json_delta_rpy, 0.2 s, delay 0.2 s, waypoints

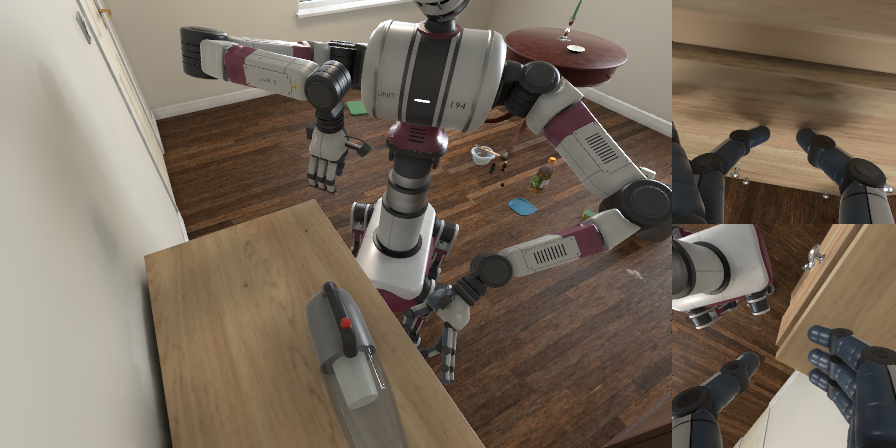R 348 -165 304, -6 1 -100, 98 -17 -6, 45, tips 0 -32 145, 23 30 147, 0 30 146, -23 31 147. L 597 103 99, 65 -53 -55, -63 -78 0, 23, tips 0 21 145, 23 -101 131, 0 -20 147, -23 -101 131. Camera 962 45 826, -65 -21 -73, -31 95 0

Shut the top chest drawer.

{"right": {"position": {"x": 0.9, "y": -1.0, "z": -0.5}, "rotation": {"roll": 0.1, "pitch": 0.1, "yaw": 0.0}, "grip": 0.35, "thumb": {"thumb_x": 0.0, "thumb_y": -0.1, "thumb_z": -0.1}, "index": {"index_x": 0.0, "index_y": 0.3, "index_z": 0.1}, "middle": {"middle_x": 0.0, "middle_y": 0.9, "middle_z": 0.4}, "ring": {"ring_x": 0.0, "ring_y": -0.1, "ring_z": 0.0}}, "left": {"position": {"x": 6.3, "y": -8.0, "z": -1.0}, "rotation": {"roll": 0.1, "pitch": -0.1, "yaw": 0.1}, "grip": 0.28, "thumb": {"thumb_x": 0.0, "thumb_y": 12.0, "thumb_z": 1.9}, "index": {"index_x": 0.0, "index_y": -3.0, "index_z": -3.0}, "middle": {"middle_x": 0.0, "middle_y": -0.2, "middle_z": -0.6}, "ring": {"ring_x": 0.0, "ring_y": -2.3, "ring_z": -2.3}}}
